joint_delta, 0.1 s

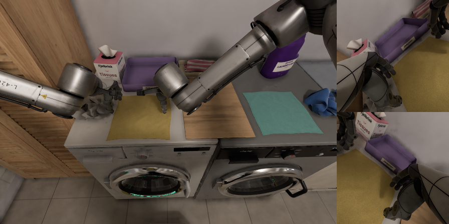R joints 106 33 -119 119 44 -58 125, 594 23 75, 1 0 -100, 100 10 1, 55, tips 13 15 134, 25 86 136, 6 87 135, -12 87 131. L joints 97 69 -124 129 28 -48 107, 592 218 76, 1 0 -100, -99 10 -1, 55, tips 13 -16 134, 25 -86 135, 6 -87 135, -11 -87 131. Torso joints 708. Base. Head 0 49. Camera 133 2 553, 66 0 -75, 0 -100 0

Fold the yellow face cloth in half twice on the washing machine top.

R475491497490475493509501t500500500m500500500r500500500 L469488507486477500510501t500500500m500501500r500500500 B500500500
